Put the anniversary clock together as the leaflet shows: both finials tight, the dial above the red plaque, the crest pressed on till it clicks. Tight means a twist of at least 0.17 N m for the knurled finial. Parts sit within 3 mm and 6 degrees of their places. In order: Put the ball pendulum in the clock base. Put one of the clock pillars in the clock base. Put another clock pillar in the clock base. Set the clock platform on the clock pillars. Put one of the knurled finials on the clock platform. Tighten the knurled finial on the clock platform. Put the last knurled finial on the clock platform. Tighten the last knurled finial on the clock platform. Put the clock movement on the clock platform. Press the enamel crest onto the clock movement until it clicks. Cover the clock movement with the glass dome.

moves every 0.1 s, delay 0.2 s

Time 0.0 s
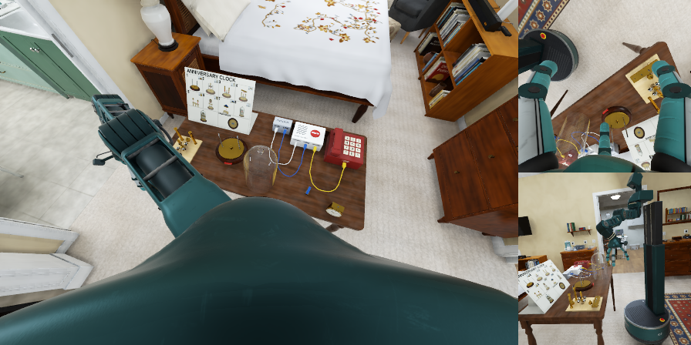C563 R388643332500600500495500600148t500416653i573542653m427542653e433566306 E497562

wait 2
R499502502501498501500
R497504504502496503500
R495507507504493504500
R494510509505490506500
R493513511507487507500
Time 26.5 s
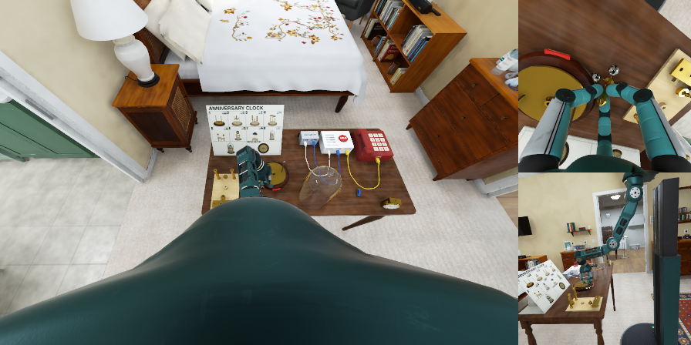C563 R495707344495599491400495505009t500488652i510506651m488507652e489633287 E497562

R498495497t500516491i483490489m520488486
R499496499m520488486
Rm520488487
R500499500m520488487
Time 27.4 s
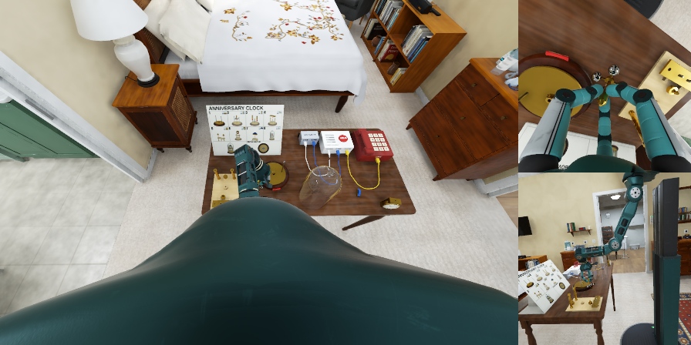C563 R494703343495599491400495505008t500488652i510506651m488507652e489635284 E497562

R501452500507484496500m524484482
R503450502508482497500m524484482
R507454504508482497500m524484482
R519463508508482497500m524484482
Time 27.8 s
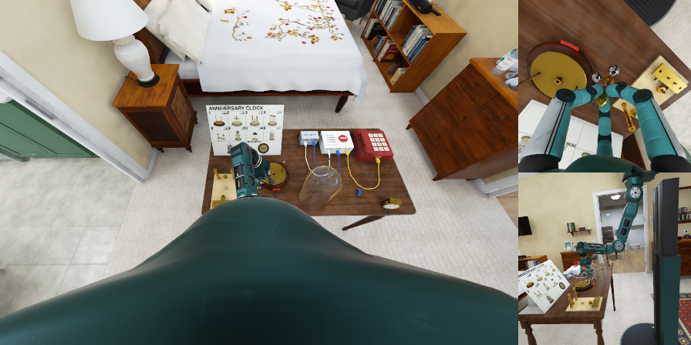C563 R494689343499600498401499488008t500489652i510506651m488507651e489638277 E497562

R530472513508482498500i479488486m524484482
R538483519508482499500m524484482
R539490524509483499500m524484482
R536498529509483500500t499520488m524484482
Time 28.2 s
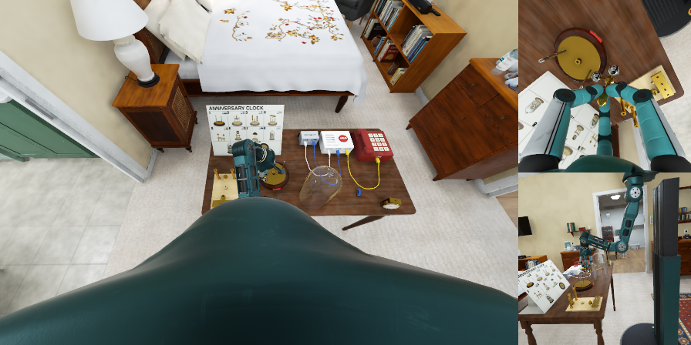C563 R501673347501600510407505463008t500489652i510506651m488507651e491640273 E497562

R530507532509483500500t499520488m524484482
R517522529508484500500t499520488m524483482
R505536522507487500500t499520488i479489486m524483482
R497544512505492501500t499520488m524483482
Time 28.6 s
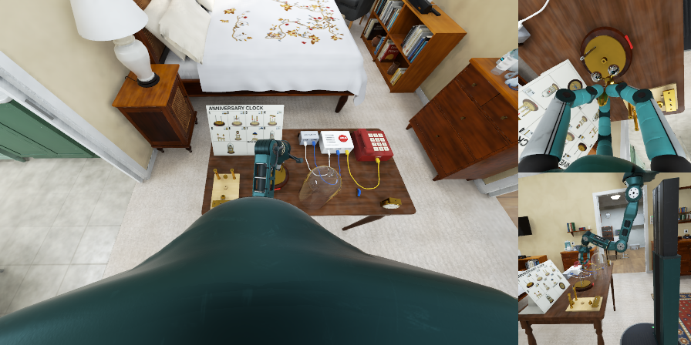C563 R516672358498598521419511442008t500489652i510506651m488507651e497639274 E497562

R496542504t499520488m524483481
R497531500t499520488m524483481
R499519500t499520488m524483481
R500509500t499520488i480489486m524483481
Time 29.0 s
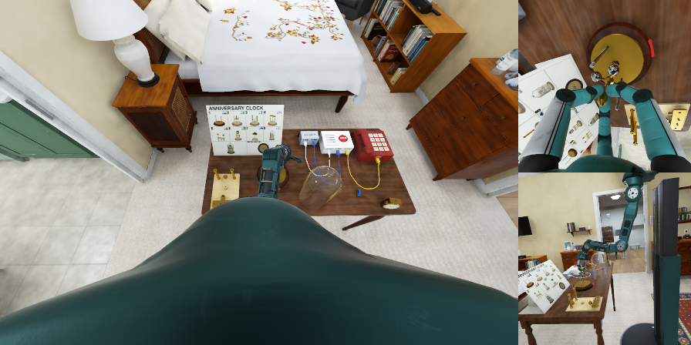C563 R517688364494596527427514433008t500489652i510506651m488507651e498640272 E497562

R500505500t499520488i480489486m524483481
Rt499520488i479489486m524483481
Rt499520488i479489486m524483481
Rt499520488i480489486m524482481
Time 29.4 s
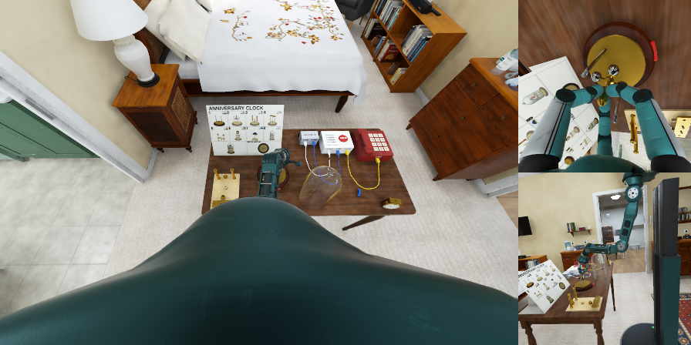C563 R517693364494596527427514433008t500489652i510506651m488507651e498640272 E497562

Rt499520488i480489486m524482481
Rt499520488i480489486m524482481
Rt499520488m524482481
R500500499t499520488i480489487m524482481
R498504499t499520488i480489487m524482481
R497507499t499520488i480489487m524482481
R498508500t499520488i480489487m524482481
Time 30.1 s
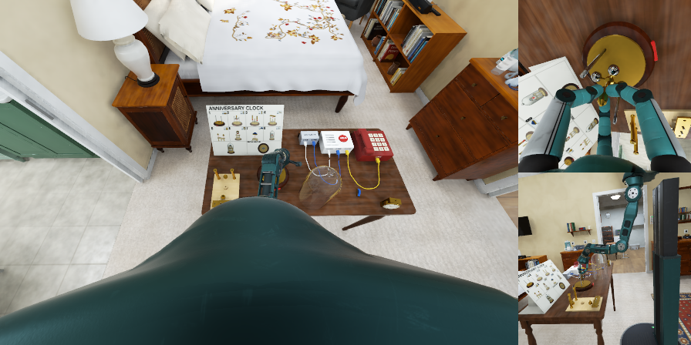C563 R517694364494596527427514433008t500489652i510506651m488507651e498640271 E497562

R500506500t499520488i480490487m524482481
Rt499520488i480490487m524482481
R500501500t499520488i480490487m524482481
Rt499520488i480490488m524482481
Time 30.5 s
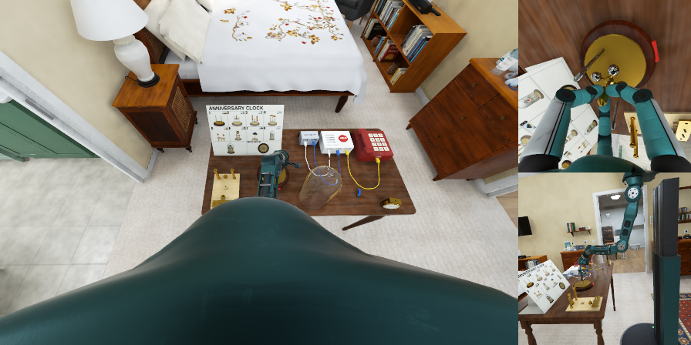C563 R516697364494596527427514433008t500489652i510506651m488507651e498640271 E497562

Rt499520488i480490488m524482481
Rt499520488i481490488m524482481
Rt499520488m524481481
R500500500t499520488i481490488m524482481
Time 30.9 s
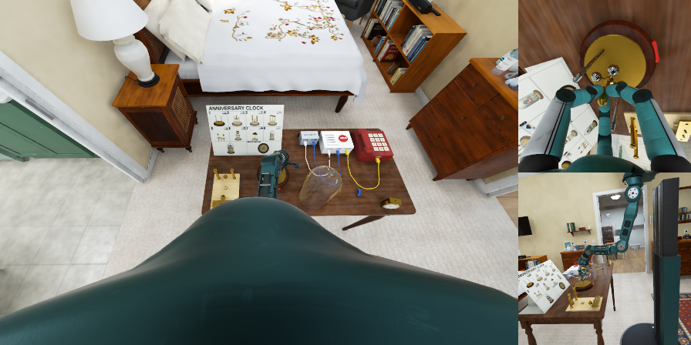C563 R516697364494596527427514433008t500489652i510506651m488507651e497640272 E497562

R500501501t499520488i481490488m524482481
R500503501t499520488i481491488m523482481
R499504500t499519488i482491488m523482481
R499504500t499519488i482491488m524481481
R500503500t499520488i482491488m524481481
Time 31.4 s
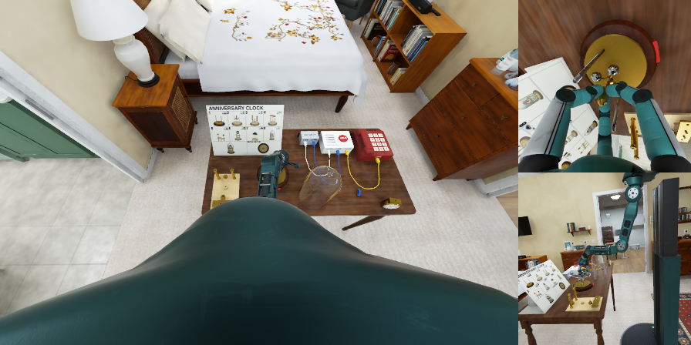C563 R516697365494596527427514433008t500489652i510506651m488507651e497640272 E497562

R500504500t499520488i481491488m524481480
R500499500t499520487i481491488m524481480
R500499499t499520488i481491489m523481481
Rt499520488i481491489m524481481
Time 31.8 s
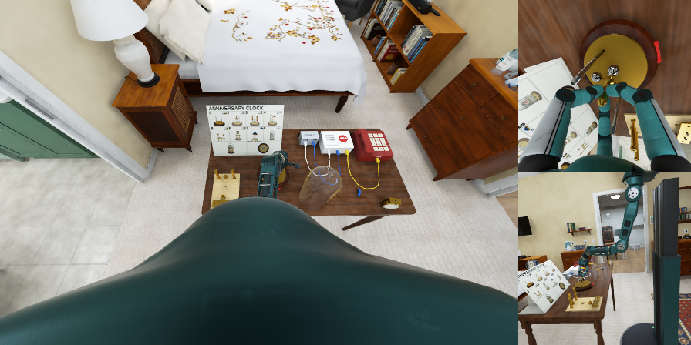C563 R516698365494596528427515433008t500489651i510506651m488507651e498640273 E497562

Rt499520487i481491488m524481480
Rt499520487i481491488m524481480
Rt498520487i481491488m524481480
Rt498520487i481491488m524481480
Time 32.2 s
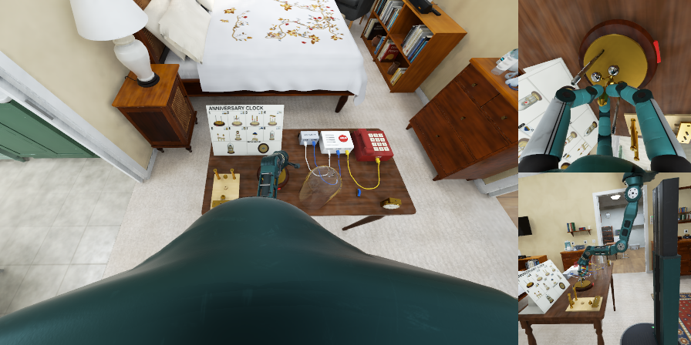C563 R516698365494596527427514433008t500489651i510506651m488507651e497640272 E497562

Rt498520488i481491489m524481481
Rt498520488i481491489m524481481
R499500500t498520488i481491489m524481481
R499501500t498520487i481491488m524481480
Rt498520487i481491488m524481480
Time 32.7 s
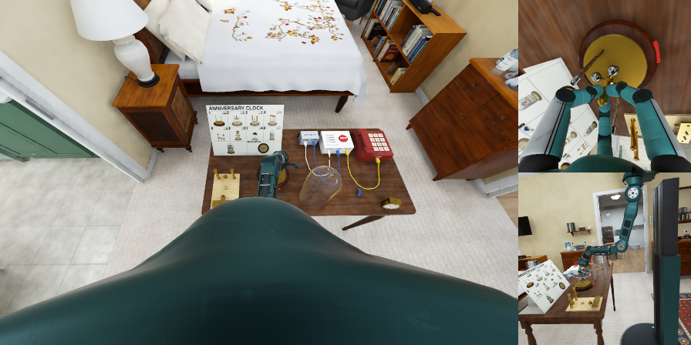C563 R516698365494596527427514433008t500489651i510506651m488507651e497640272 E497562

R500502500t498520488i482491489m524481481
Rt498520488i482491489m523481481
Rt498520488i482491489m523481481
Rt498520488i482491489m524481480
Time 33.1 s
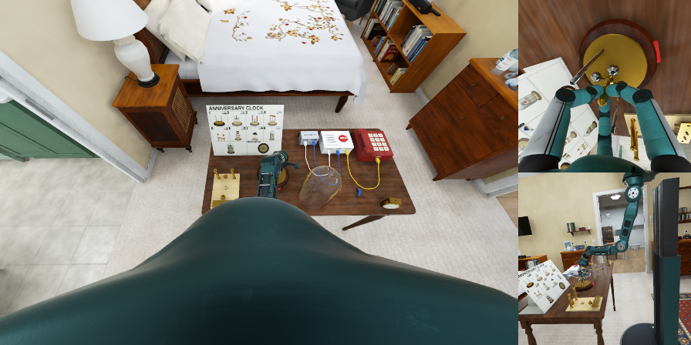C563 R516698365494596528427515433008t500489651i510506651m488507651e497640272 E497562

Rt498520488i482491489m524481480
Rt498520488i482491489m524481480
Rt498520488i482492489m523481480
Rt498520488i482492489m523481480
Rt498520488i482492489m523481481
R500501499t498520488i482492490m523481481
R500499499t498520488i482492490m523481481
R500497499t498520488i482492490m523481481
R500497499t498520487i482492489m523481480
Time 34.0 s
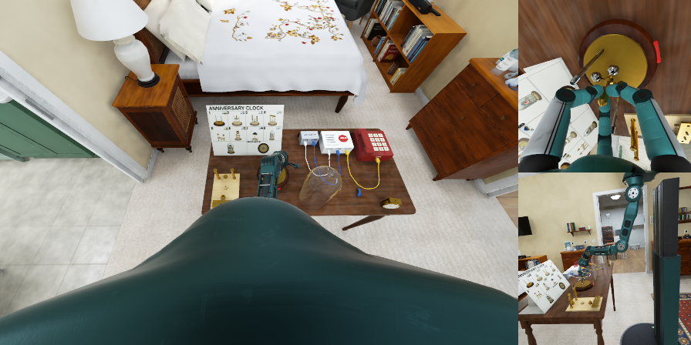C563 R516698365494596527427515433008t500489651i510506651m488507651e497640272 E497562

R500497499t498520487i482492489m523480480
Rt498520487i482492489m523481480
Rt498520488i482492490m523481481
Rt498520488i482492490m523481481
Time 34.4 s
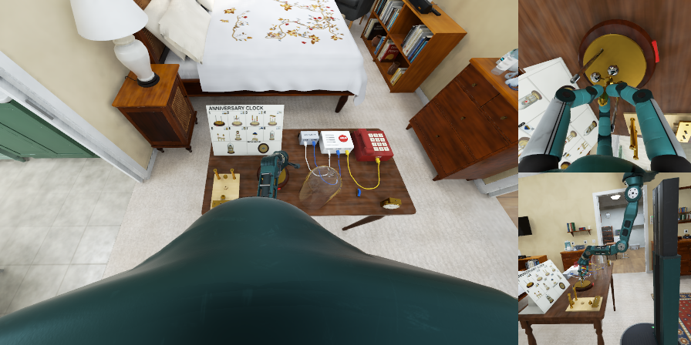C563 R516697364494596527427514433008t500489651i510506651m488507651e497640271 E497562

Rt498520488i482492490m523481481
R500500500t498520487i482492489m523480480
R500502500t498520487i482492489m523480480
R500503500t498520487i482492489m523480480
R500504500t498520488i482492490m523480481
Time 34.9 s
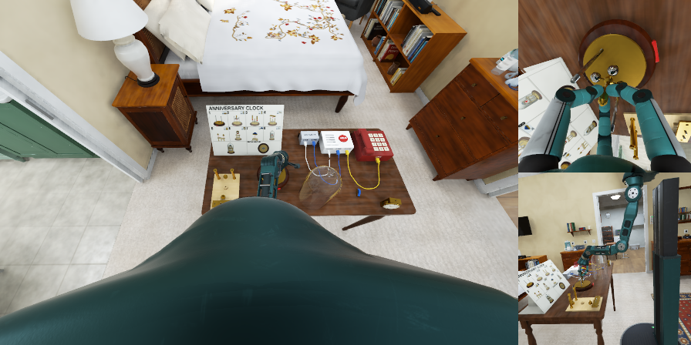C563 R516698364494596527427514433008t500489651i510506651m488507651e497640271 E497562

R500504500t498520488i483492490m523480481
R500499500t498519489i483492490m523480481
R500499499t498519489i483492490m523480481
Rt498520488i483492490m523480481
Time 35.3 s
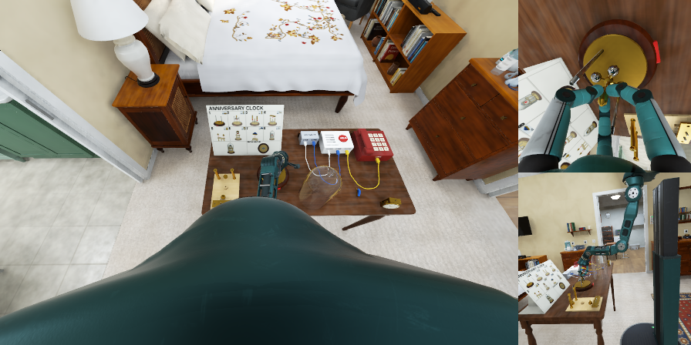C563 R516698365494596528427515433008t500489651i510506651m488507651e497640272 E497562

Rt498521487i483492490m523480480
Rt498521487i483492490m523480480
Rt498521487i483492490m523480480
Rt498521487i483493490m523480480
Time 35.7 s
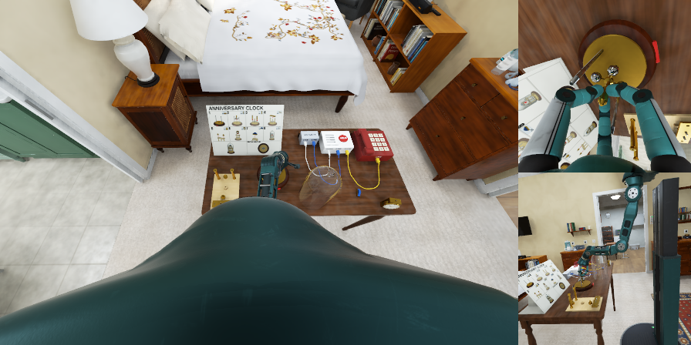C563 R516698364494596527427514433008t500489651i510506651m488507651e497640271 E497562

R500499500t498521487i483493490m523480480
R500497500t498521487i483493490m523480480
R500496501497500498500t498521487i483493490m523480480
R499497503494501497500t498521487i483493490m523480480
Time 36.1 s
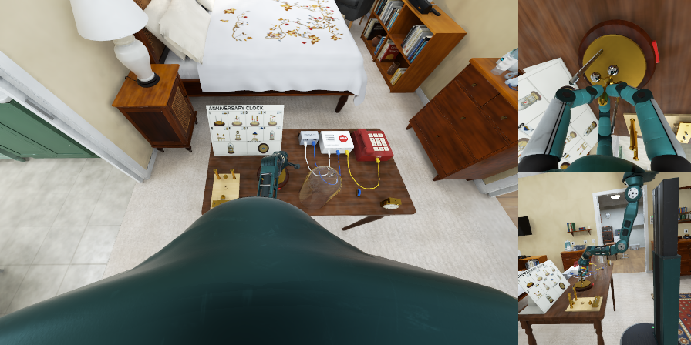C563 R516698364494596527427514433008t500489651i510506651m488507651e497640271 E497562

R499498503495501497500t498521487i483493490m523480480
Rt498521487i483493490m523480480
R500500500t498521487i483493490m523480480
Rt498521487i483493490m523480480
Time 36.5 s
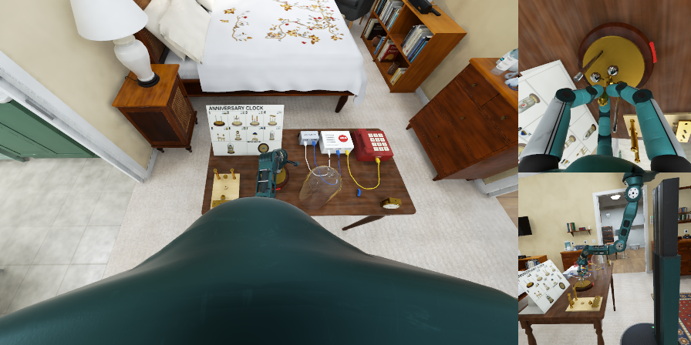C563 R516697365498598522427513433008t500489651i510506651m488507651e497639275 E497562

Rt498521487i483493490m523480480
Rt498521487i483493490m523480480
Rt498521487i483493490m523480480
R499501500t498521487i483493490m523480480
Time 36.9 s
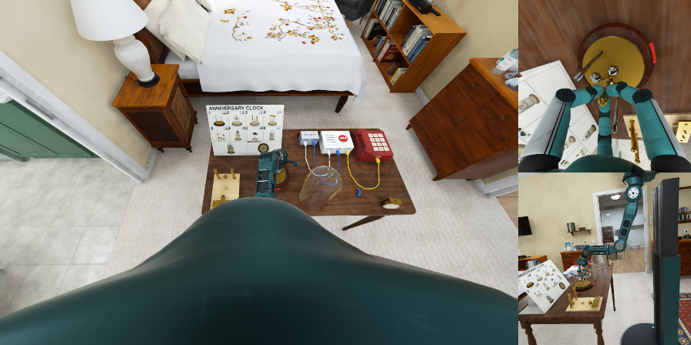C563 R516697365498598522427513433008t500489651i510506651m488507651e497639275 E497562

R499503500t498521487i484493490m523480480
R499505500t498521487i484493490m523480480
R500505500t498521487i484493490m523480480
R500505500t498521487i484493491m523480480
R501505500t498521487i484493491m523480480
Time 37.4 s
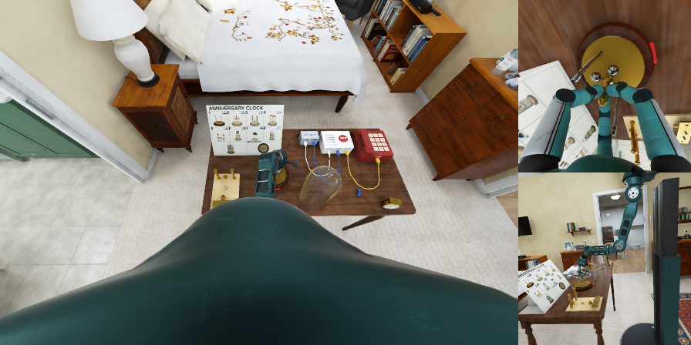C563 R515699365498598522427513433008t500489651i510506651m488507651e497639275 E497562

R501504500t498521487i484493491m523480480
R501503500t498521487i484493491m523480480
R500503499t498521487i484493491m523480480
R499503499t498521487i484493491m523480480
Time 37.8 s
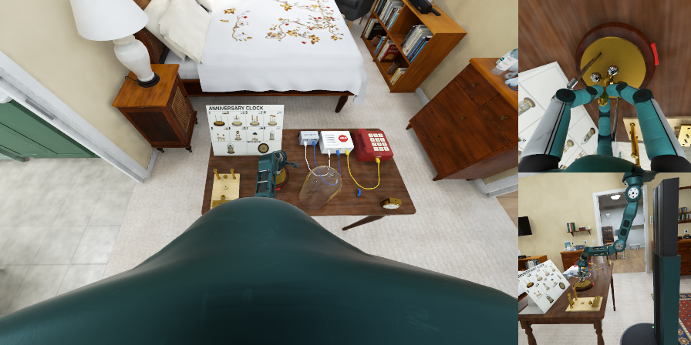C563 R516701365498598522427513433008t500489651i510506651m488507651e497639275 E497562

R499504499499500500500t498521487i484494491m523480480
R500499500t498520487i484494491m523480480
Rt498520488i484494492m523480481
Rt498521487i484494491m523480480
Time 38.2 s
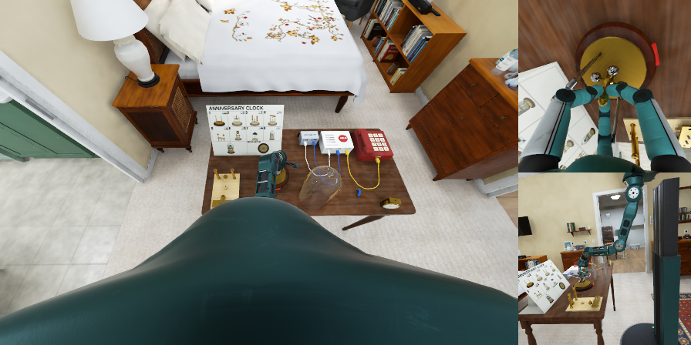C563 R516701366498597522427513433008t500489651i510506651m488507651e497638276 E497562

R500500500t498521487i484494491m522480480
R500500499501500500500t498520487i484494491m522480480
Rt498520487i484494491m522480480
R500500500500500500500t499511495i492497496m512489492
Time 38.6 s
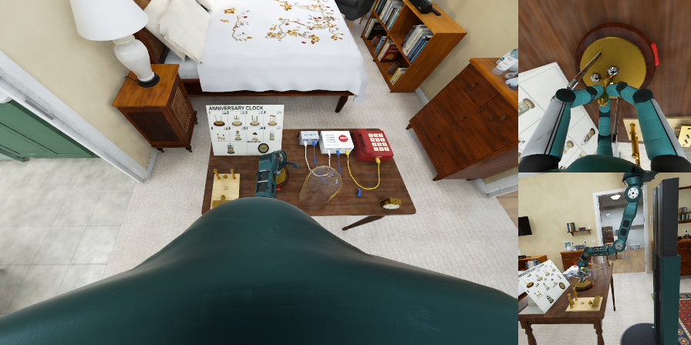C563 R516701365498598521427513433008t500489651i510506651m488507651e497638276 E497562

R500499501t500500501i499500500m501500500
R500492500t500499500i501500500m499500500
R500481498t500499499i501501500m499501500
R497468498t500499498i502501499m499500499
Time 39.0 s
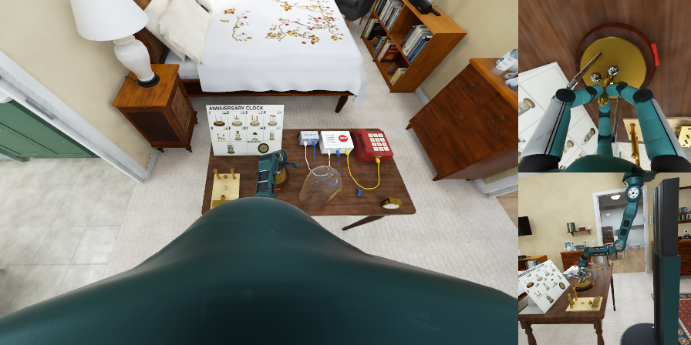C563 R516701365498598522427513433009t500488652i511506651m488507652e497638276 E497562

R490458498499500500500t500498499i502501499m499501499
R477460499498498500500t500490500i508505500m493504500
R462472500497496500500t500489501i509505501m493504501
R451484500495495499500t500491501
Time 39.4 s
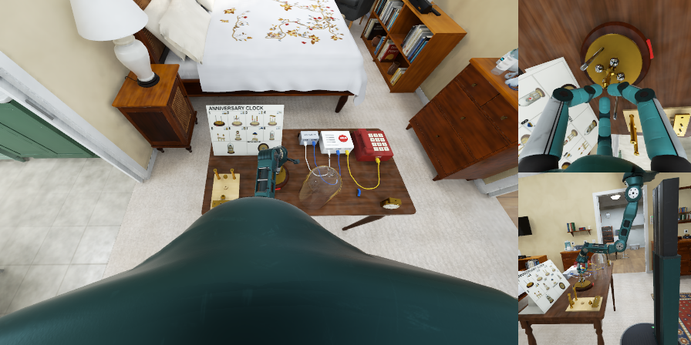C563 R514690365498598522427513433013t500486651i513507651m486508651e496639275 E497562

R447489499495495499500t500496501m497502501
R446490499495495500500
R447492498496495500500
R447494497496495500500
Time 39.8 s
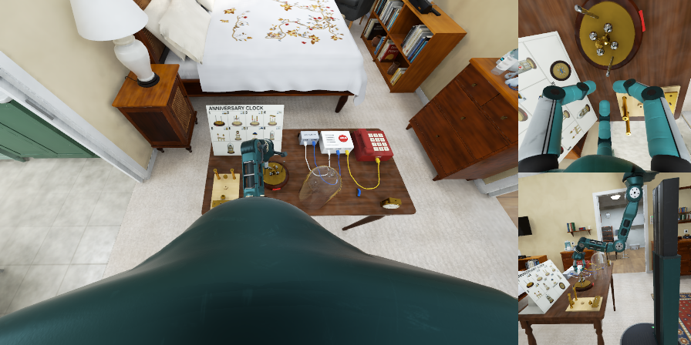C563 R496681364498599516431510428032t500475652i521512652m479512652e491638277 E497562

R446498495495495499500
R445500496495495499500
R445503498496496499500
R445505499496496499500
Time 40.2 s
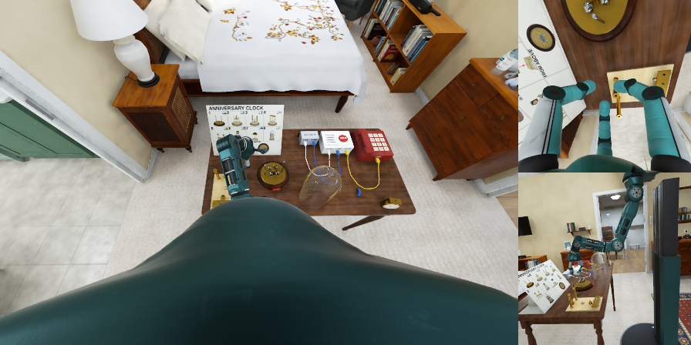C563 R474678363498599510437507423033t500475652i521512652m479512652e483636282 E497562

R446506498496495499500
R451506497496495500500
R458505497497496500500
R468503497498497500500
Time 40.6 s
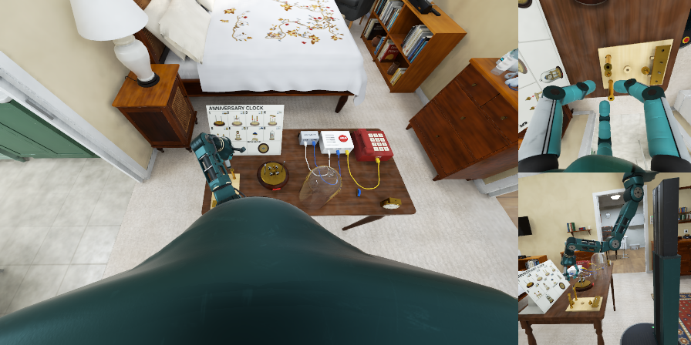C563 R452680361500600504442503419033t500475652i521512652m479512652e473631287 E497562

R479501498499498500500
R489500499499499500500
R495500500
R498500500
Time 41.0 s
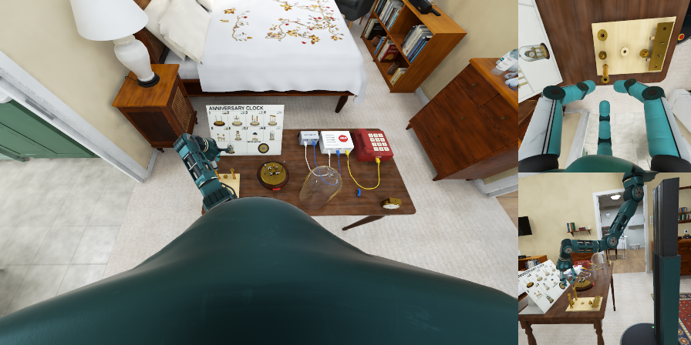C563 R438682360500600501445501416033t500475652i521512652m479512652e465626290 E497562

hold
hold
hold
R501503499
R501509499e501510500
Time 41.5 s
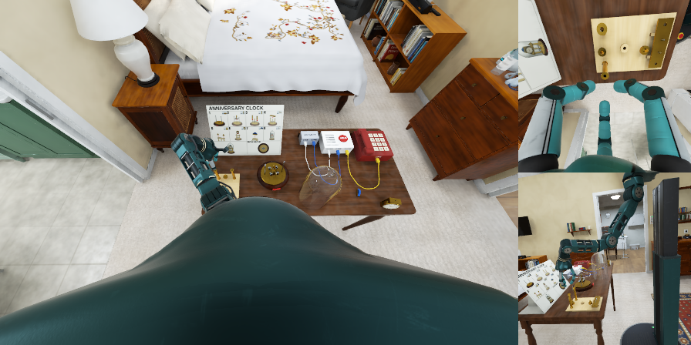C563 R436682360500600500446500416033t500475652i521512652m479512652e464625291 E497562

R500518500e500518500
R500523500e500523500
R500522501e500522500
R500517500e500520500
